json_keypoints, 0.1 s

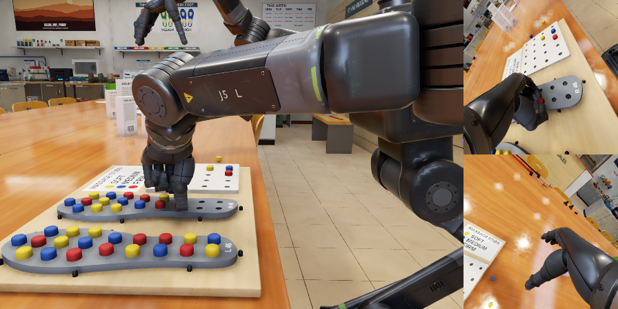R 582 -117 323, 0 0 -100, 100 0 0, 96, tips 15 -12 123, 21 106 124, 4 106 125, -13 107 122, -28 104 102. L 461 263 22, 0 0 -100, -32 95 0, 5, tips 17 -32 107, 18 -60 108, 7 -44 68, -10 -41 60, -21 -40 54. Camera 346 770 230, 6 -97 -22, -100 -6 1
{"right": {"points": [582.6, -116.9, 443.0, 524.3, -117.2, 323.2, 640.3, -117.1, 322.9], "thumb": [14.9, -11.9, 123.1], "index": [21.1, 105.6, 124.2], "middle": [3.9, 106.2, 125.3], "ring": [-12.6, 106.7, 121.6], "little": [-28.2, 104.3, 102.2]}, "left": {"points": [461.6, 263.1, 141.7, 457.5, 274.9, 21.7, 465.4, 251.4, 21.7], "thumb": [17.5, -32.2, 106.6], "index": [18.1, -59.7, 107.9], "middle": [6.8, -44.2, 67.5], "ring": [-10.1, -41.5, 59.5], "little": [-21.0, -40.0, 54.0]}}

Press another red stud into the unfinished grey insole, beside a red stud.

{"right": {"points": [582.8, -116.9, 442.7, 524.7, -117.1, 322.8, 640.7, -117.0, 322.6]}, "left": {"points": [461.6, 262.9, 138.4, 457.9, 273.5, 18.4, 464.9, 252.3, 18.3], "thumb": [17.0, -33.1, 105.7], "index": [19.2, -56.0, 106.2], "middle": [6.8, -44.2, 67.7], "ring": [-10.2, -41.4, 58.9], "little": [-20.6, -40.1, 54.2]}}
